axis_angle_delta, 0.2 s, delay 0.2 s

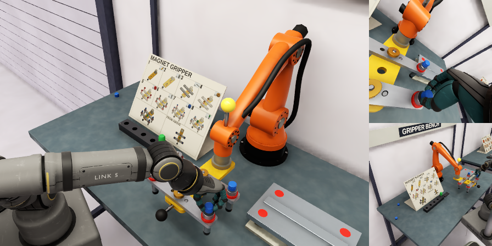R 419 -257 195, 1 -4 -100, 97 -24 2, 14, tips 12 25 104, 18 51 105, 3 51 105. Base. Camera 128 -611 782, 42 68 -60, 86 -52 1

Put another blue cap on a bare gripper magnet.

position: 0.1 0.0 -0.4; gripper: 0.0; thumb: -0.1 1.0 -0.3; index: 0.0 -0.2 0.0; middle: 0.1 -0.5 -0.2
base: 0.0 0.0 0.0
